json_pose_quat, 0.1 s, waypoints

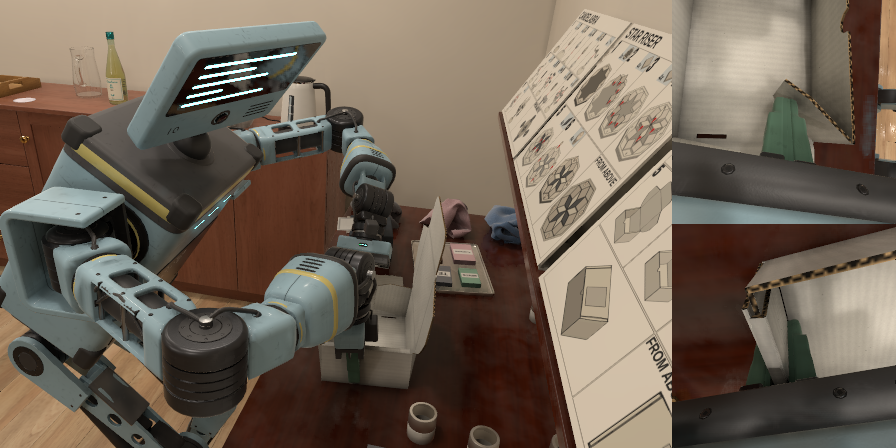R 501 -136 25, 10 1 -99, -12 99 0, 9. L 466 48 59, -2 -64 -76, -100 4 0, 0. Base. Camera 609 -874 669, -18 88 -43, 98 22 4
{"right": {"position": [0.501, -0.136, 0.025], "rotation": [0.052, -0.058, 0.997, 0.003], "gripper": 0.009}, "left": {"position": [0.466, 0.048, 0.059], "rotation": [0.247, 0.650, -0.678, 0.239], "gripper": 0.000}, "base": [0.000, 0.000, 0.000]}

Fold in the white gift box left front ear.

{"right": {"position": [0.501, -0.135, 0.024], "rotation": [0.050, -0.052, 0.997, 0.004], "gripper": 0.000}, "left": {"position": [0.469, 0.057, 0.060], "rotation": [0.245, 0.661, -0.666, 0.243]}}
